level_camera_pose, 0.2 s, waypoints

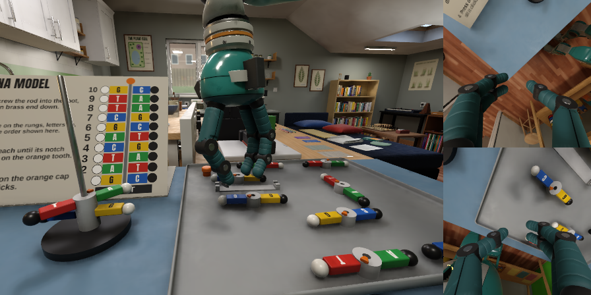R 25 98 248, 10 99 -9, 76 -2 65, 29, tips 0 -24 145, 12 23 147, -12 23 147. L -449 -72 100, 0 100 -1, 75 0 -66, 30, tips 0 24 145, 12 -23 147, -12 -23 147. Base. Head -24 15. Camera 219, 0 26 97, 100 0 0
R506524312510599491576498565029t500500500i500500500m500500500 L388482275500600499575500434030t500500500i500500500m500500500 B500500500 E500500

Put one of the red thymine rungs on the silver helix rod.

R528528301514599499513499599029 Li500499500
